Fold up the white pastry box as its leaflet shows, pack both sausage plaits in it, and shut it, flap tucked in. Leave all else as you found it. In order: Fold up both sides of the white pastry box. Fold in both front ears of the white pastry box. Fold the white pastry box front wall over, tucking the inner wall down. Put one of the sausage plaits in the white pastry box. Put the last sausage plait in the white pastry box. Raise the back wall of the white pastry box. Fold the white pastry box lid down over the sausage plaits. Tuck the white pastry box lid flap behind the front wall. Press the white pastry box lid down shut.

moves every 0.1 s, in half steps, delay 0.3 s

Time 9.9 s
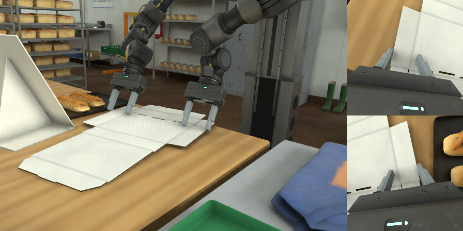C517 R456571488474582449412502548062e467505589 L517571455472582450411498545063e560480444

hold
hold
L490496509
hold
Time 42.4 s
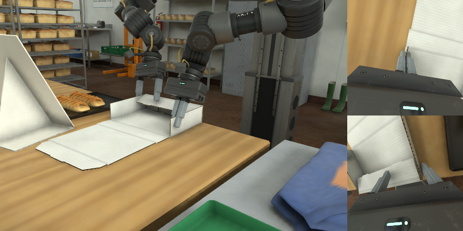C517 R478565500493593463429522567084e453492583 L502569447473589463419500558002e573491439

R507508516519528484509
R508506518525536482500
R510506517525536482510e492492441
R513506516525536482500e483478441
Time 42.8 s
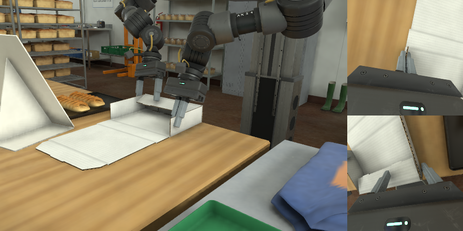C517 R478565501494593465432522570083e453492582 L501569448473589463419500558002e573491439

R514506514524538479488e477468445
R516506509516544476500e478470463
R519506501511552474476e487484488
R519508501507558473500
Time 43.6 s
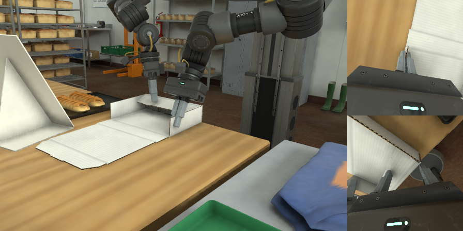C517 R484565504513598485491516598073e449486568 L501569448473589463419500559002e573491439

R505510487504562502492
R505514487510548502500
R508520486519532497500
R512530487522518494500e508502434
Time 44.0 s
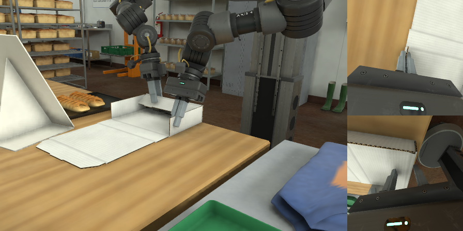C517 R487566501517596478535515593044e451490571 L501569448473589463419500559002e573491439

R512534492520506493490e503494441
R509528499512502496500e503496467
R504516502503500497490
R507510505500500500490
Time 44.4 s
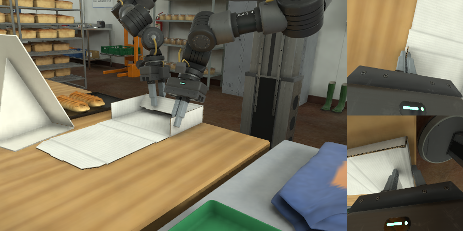C517 R489568499512598485558505581037e453492563 L502569448473589463419500559002e574491439

R506508507500500500490
R508508507501500498490
R506508507500500496490
R507508505496500488490
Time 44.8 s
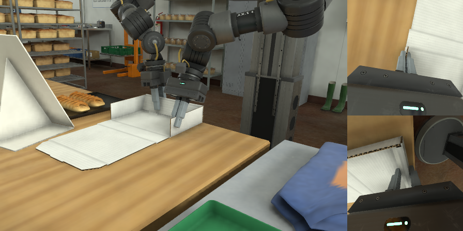C517 R490571499513599489558501581022e454491559 L502569447474589463419501559002e573491439

R507506505493500480490
R507506505491498475490
R506506502489498474491
R506506502486500475492
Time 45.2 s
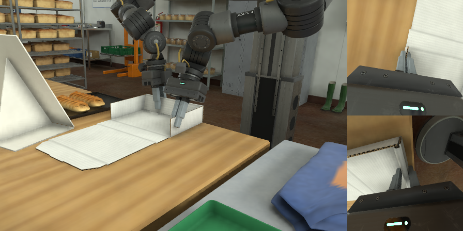C517 R490571499514598487558503581019e453491562 L502569447474589463419500559002e574491439

R506504502486500477493
R504502502486500477495
R504502502485500479495
R502502501489500485495
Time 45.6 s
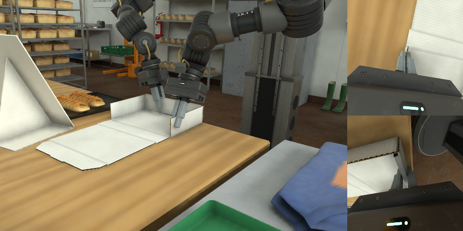C517 R491570500528594479558501581011e452491571 L502569447474589463419501558002e573491439

R502502501493500491495
hold
L499502502
hold
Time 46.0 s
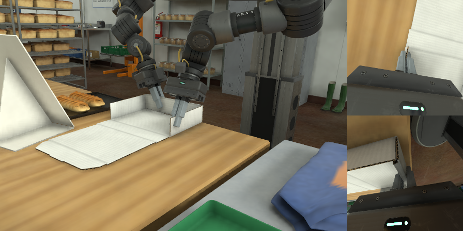C517 R491570500539588472558500581008e452491577 L502568447474589463419500558002e573491439

R500500500500500500500
hold
hold
hold
R500500500500500500509
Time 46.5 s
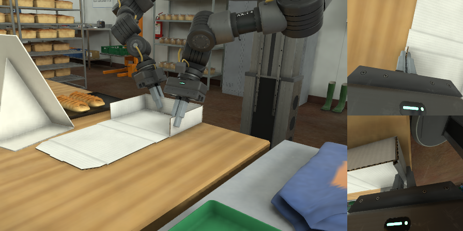C517 R491570500539588472559500581008e452491577 L501568448473589463419500558002e573491439

hold
R501502498498500499500
R503508499497500497500
R503514499
R503518499499498497500
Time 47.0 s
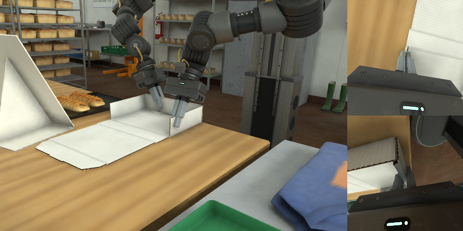C517 R491570501539588472559500581009e452491577 L501569448473589463419500558002e573491439

R502520501
hold
R502514501500500500500
hold
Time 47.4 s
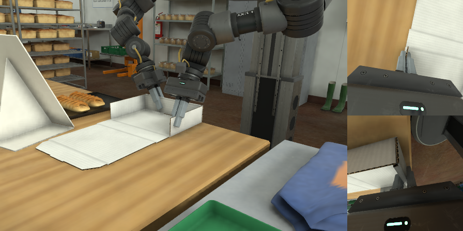C517 R492571500541587471558500581009e452491577 L502569448473589463419500558002e573491439

hold
R502502501500500500524 L500500500500500500523
R502494501
R500490500 L500498500
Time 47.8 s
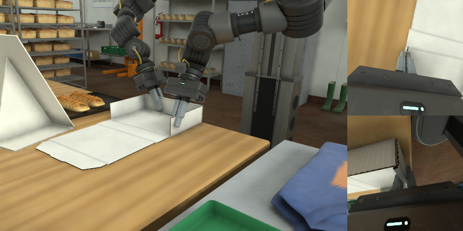C517 R492572500541587471558500581009e453492578 L502569448473589463419500558002e573491439

R500488500 L501492503
R502470501 L509474510
R502448501 L517458518
R500442500 L516454519
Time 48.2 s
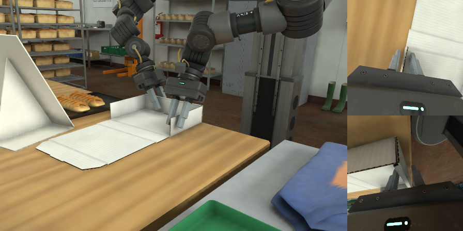C517 R491571500540587471558500581033e452491578 L501568448473589463419500558025e574491439

R500446500 L513460516
R500450500 L506464517502500501500e465460495
R500454500 L501456518504504500540e446414467
R500458500 L494436519512510503540e456400454
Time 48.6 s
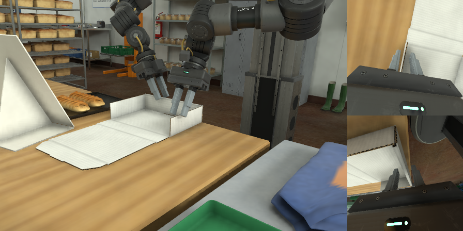C517 R492561500540587470558501581033e450488579 L504560451473589463419499558025e574492440

R500468500 L492442519514512502540e479428461
L498468510509508499533e491464479
L501492503
hold
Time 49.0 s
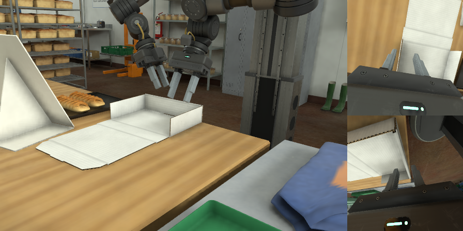C517 R491551500540587470558501581033e446483579 L503548456469590471422494563060e567476433

hold
hold
hold
hold
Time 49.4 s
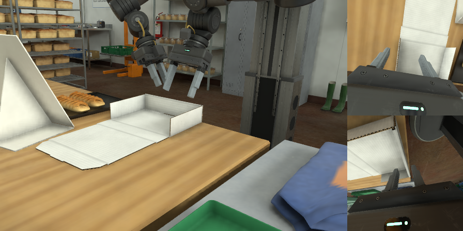C517 R492550500541587471558500581033e446483579 L503547456469591472423493564078e566475432

B501500497
B504500487
B508500473
R497500501 B513500459
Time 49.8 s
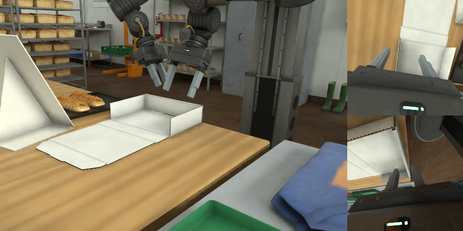C517 R492550500540587471558500581033e446483579 L503547456469591472423493564078e566475432

B516499448
L495502502 B519499439
R499500502 B521499433
B522499428
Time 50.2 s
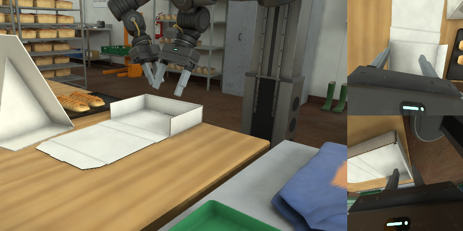C517 R485550507537587467566500575033e447483586 L492547461466591475430493571078e555475432

R499500502 B523498426
B522498428
B521499434
B518499443
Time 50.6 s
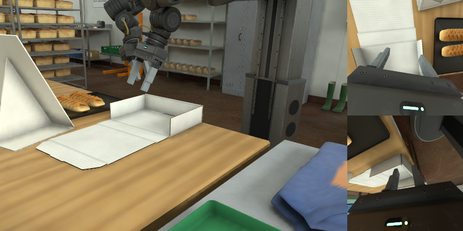C517 R472550522530587460580500560033e451483608 L470547477462591483446493584078e526475435

B516499450
L503498497 B512499461
R503500499 B508500475
B503500490
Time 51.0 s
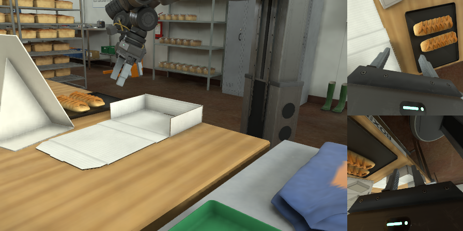C517 R463550539522587455590500544033e460483628 L452548495460591490463493593078e499475443

R502498494 L503498497
hold
hold
hold
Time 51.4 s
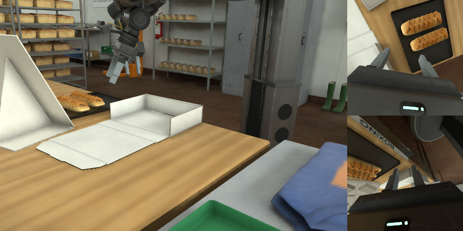C517 R461550545519586453593500538033e465483635 L447547501459591493469494595078e488475448

hold
R506480455494502509500 L486486514511512500500e494476474
R516462409490504520500 L470472525521526502500e495466448
R528460390488498523500 L446474532524542510500e509484435
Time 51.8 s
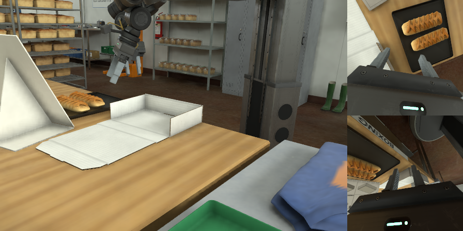C517 R462550544519587454593500538033e465483635 L448547501459591493469493595078e488475447

R535476404494490519500 L427492535523552518500e520506441
R546496419500476511500 L418510542513560527500
R554514436504462500500 L420524547503562536500
R566522438510452491500 L431536554495562539500
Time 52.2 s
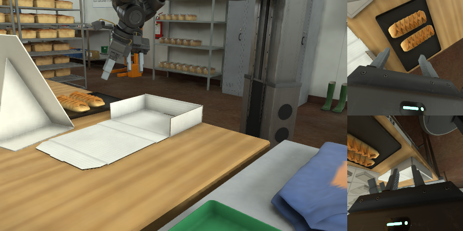C517 R466544528509585448591514538033e463487627 L440544506456589513490481598078e488471440

R577524432512448486500e459492373 L442544556489560539500
R574520431512454486500e459474373 L458540554489550532500
R563518435510462487500e468472383 L470534548489542526500
R545510454506474491500e485484414 L481522536492528519500
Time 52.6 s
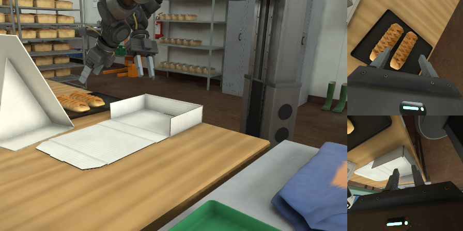C517 R479547514523587456577511562033e458491607 L424550516448578534536484592078e490473438

R528506475504484495500 L490514524495516511500
R513502490 L495506513
R506502496501498498500 L498504506499502502500
hold
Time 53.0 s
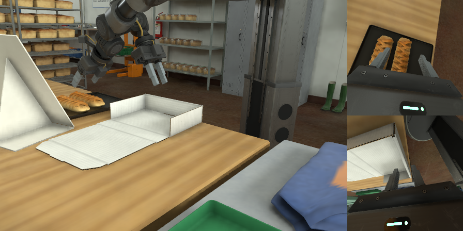C517 R491550502540587470560501580033e453487582 L418556525445572542561499580078e488475450

hold
hold
hold
hold
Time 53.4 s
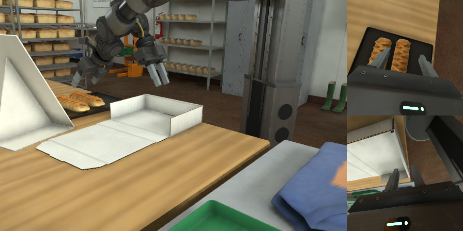C517 R492551501541587471559500581033e453487581 L418557525445572543561500579078e488476450

hold
hold
hold
R499500502
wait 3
R499518497500498500500 L499514497
R495538496 L497528497
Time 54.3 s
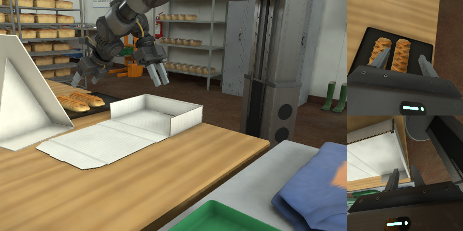C517 R491551502541587471559500581033e453487581 L418557525445572543561500579078e488476450

R495548496500498500500 L499534497
R493548495 L498530499
R497548497 L498528499500498500500
R498548499 L499528497
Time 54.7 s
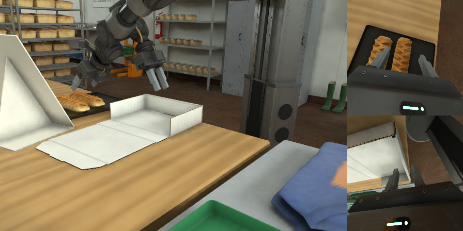C517 R491557501541587471558500582033e455489580 L417561525445572543561500579078e489479453

R498548499 L501528498
R498546499 L500524500
R498528499 L501518498
hold
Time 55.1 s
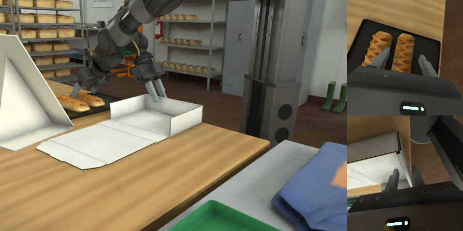C517 R490566501541586471557500582033e457492580 L417567524445572542561500579078e490481455

hold
R500500500500500500466 L500500500500500500470
hold
L500500500
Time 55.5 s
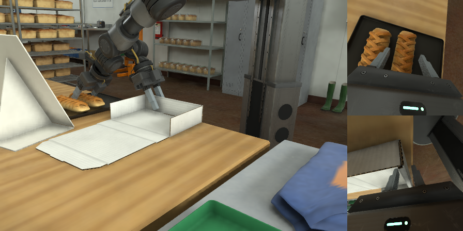C517 R490571501541586471558500582033e459494579 L417569525445572542561500579078e491483457

R501500498
hold
hold
hold
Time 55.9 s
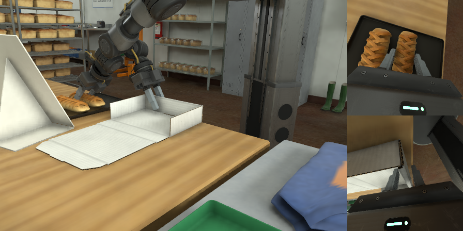C517 R490571501541586471558500582033e459494579 L417569524445572542561500579051e491483458

hold
hold
hold
L500472500
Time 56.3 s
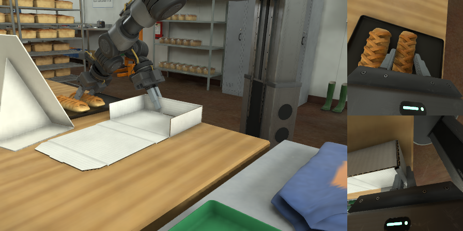C517 R490571500541586471558500582009e459494579 L417569524445572542561500579050e491483457

L501442498
R503500499 L506422491
R504500495500502500500 L519426480
R508498486500504500500 L543440453500502500500
R513500479500504500500 L567460426500504500500
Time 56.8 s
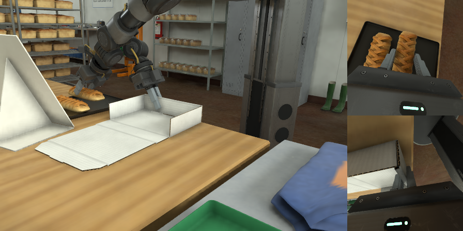C517 R490571500541586471558500582009e459494579 L417560524445572542561500579050e489478451

R514500476500506500500 L580478410502504501500
R514500476500506500500 L585484403502504501500e541480383
R512500477500506500500 L586490406500504500500
R513500479 L583492408500504500500
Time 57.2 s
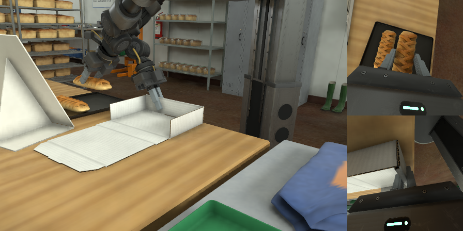C517 R492571497540586470560500580008e460496577 L430551511445572543562500578050e492472429

R512500481500504500500 L583496408
R512500481500506500500 L583500407
R511500479500506500500 L584502405500504500500
R510500480500504500500 L583502407e582482417
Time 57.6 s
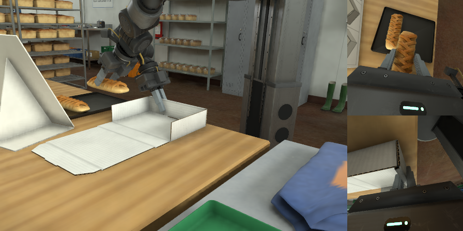C517 R495571492539586468563500578008e462497573 L447549492446572544564500577050e505468408

R509500484500504500500 L583504408
R508500486 L583508408501502498500
R506500490500502500500 L582518410501504498500
L574524418502504501500
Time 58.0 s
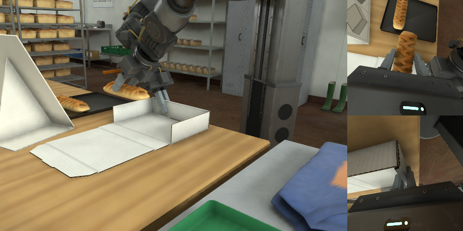C517 R497571489538586467565500576008e464498571 L463549475447572545565501576050e518467394

L549520449
L518508482
R499500502
hold
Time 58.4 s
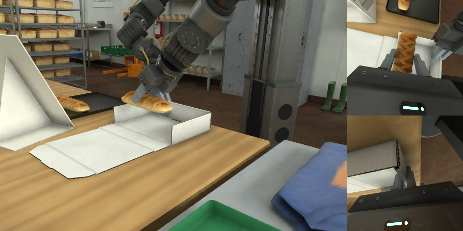C517 R498571487537586466566500575008e464498570 L480553458448572546567500575050e538464382

hold
L501498498
hold
hold
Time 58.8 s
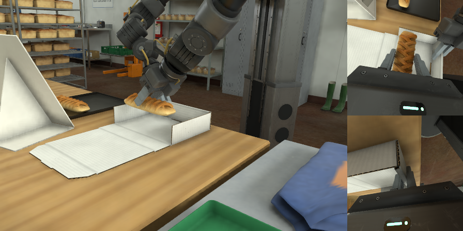C517 R498571487537586466566500575008e464498570 L480554457448572547567500575050e541465381

L500498500
hold
hold
hold
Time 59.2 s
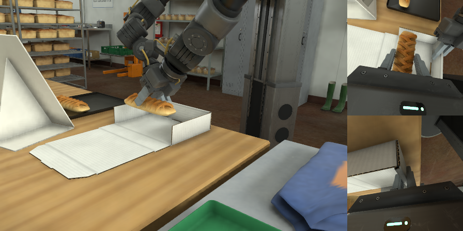C517 R498571487537586466566500575008e464498570 L480554457448572547567500575050e541464381

L500524500e490512509
L499552502
L502562501
L500556500
L501542498
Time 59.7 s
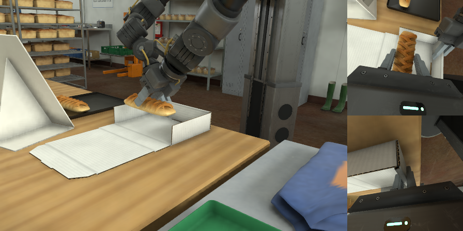C517 R498571487537586466566500575008e464498570 L480555457448572547567500575050e540465382

L502530501498500499515
L502516501
L500506500500500500500
L500500500
